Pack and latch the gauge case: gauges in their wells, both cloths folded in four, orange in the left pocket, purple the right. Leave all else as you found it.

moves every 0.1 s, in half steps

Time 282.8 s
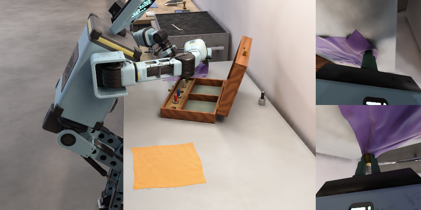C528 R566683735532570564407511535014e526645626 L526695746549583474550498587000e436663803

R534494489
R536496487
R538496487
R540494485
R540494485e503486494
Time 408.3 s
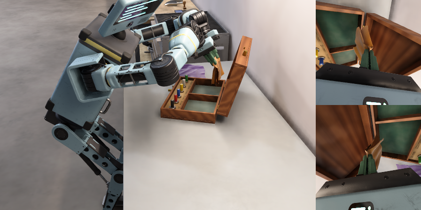C528 R562649637557581513419553525002e502624562 L568649656540581457581447474002e519631747

hold
hold
R500506502 L500506502500498500500
R500512502500498500500 L499512504500496500500
R499518504 L499516506
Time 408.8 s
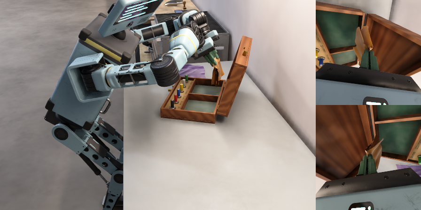C528 R562651638557581513419553524002e502625562 L568650656540581457581447475002e518631747

R497520506 L499518506
R497524506 L497522506
R499524506 L497526506
R499526504 L497526506
R497526504 L497526504
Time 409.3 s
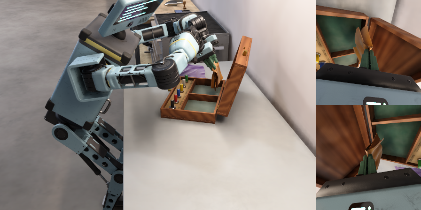C528 R562656639557581513419553524002e503629562 L567656658540581458581447476002e518635750

R497526504 L498526502
R500526502 L500526502
R498526500 L500526502
R496526499 L496526501
R494524501502500502500 L492524501500500502500
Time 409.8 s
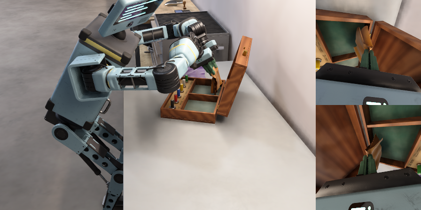C528 R561664639557581513419553524002e503633561 L567664659540581458581447476002e518639751

R490520503 L490520503501500504500
R485520504501500504500 L487520504501500504500
R483520506501500506500 L483520506501500506500
R481520507501500506500e500504500 L483520506501500506500
R483520506503500506500e500502500 L485520506503500506500
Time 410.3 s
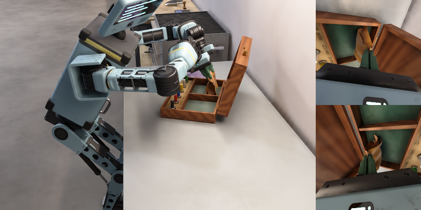C528 R557670641553583514417549525002e503635560 L563669660537583458583451475002e517641753

R485518504503500508500 L485518504503500508500
R488518502 L487518504503500508500
R492512503501498504500 L492510503e500496502
R494510503501500504500 L494508503501500504500
L496502501
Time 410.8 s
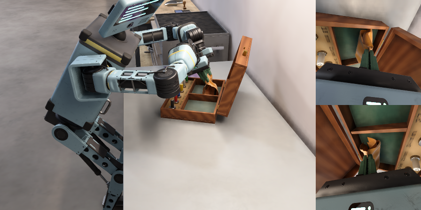C528 R554674641549586516414544526002e503637560 L560673661532586460586456474002e517642753

hold
hold
hold
R494502501500498502500 L496504501500498500500
R490504503501496504500 L492506503500498502500
R486506502501498506500 L487508504
